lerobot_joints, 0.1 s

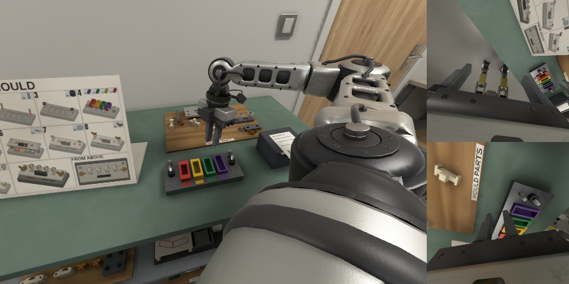R joints 77 93 -76 115 -81 84 121, 338 -394 72, 3 17 -98, -99 17 0, 23. L joints 129 15 -102 76 -53 99 -120, 434 41 305, 0 0 -100, 0 -100 0, 110. Torso joints 381. Base. Head -53 40. Camera 91 -68 404, 46 -62 -64, -80 -60 0
{"right_j1.pos": 76.6, "right_j2.pos": 92.5, "right_j3.pos": -76.5, "right_j4.pos": 114.5, "right_j5.pos": -80.7, "right_j6.pos": 84.4, "right_j7.pos": 121.1, "right_grip.pos": 21, "left_j1.pos": 129.4, "left_j2.pos": 14.6, "left_j3.pos": -101.5, "left_j4.pos": 75.6, "left_j5.pos": -53.1, "left_j6.pos": 98.8, "left_j7.pos": -119.9, "left_grip.pos": 100, "t1.pos": 380.7, "forward.pos": 0.0, "left.pos": 0.0, "turn_left.pos": 0.0, "pan.pos": -53.4, "tilt.pos": 39.8}

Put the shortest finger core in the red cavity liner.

{"right_j1.pos": 76.5, "right_j2.pos": 90.1, "right_j3.pos": -75.7, "right_j4.pos": 109.8, "right_j5.pos": -82.1, "right_j6.pos": 87.8, "right_j7.pos": 110.7, "right_grip.pos": 21, "left_j1.pos": 129.3, "left_j2.pos": 14.6, "left_j3.pos": -101.5, "left_j4.pos": 75.6, "left_j5.pos": -53.1, "left_j6.pos": 98.8, "left_j7.pos": -119.9, "left_grip.pos": 100, "t1.pos": 380.7, "forward.pos": -0.2, "left.pos": 0.0, "turn_left.pos": 0.0, "pan.pos": -53.4, "tilt.pos": 39.7}
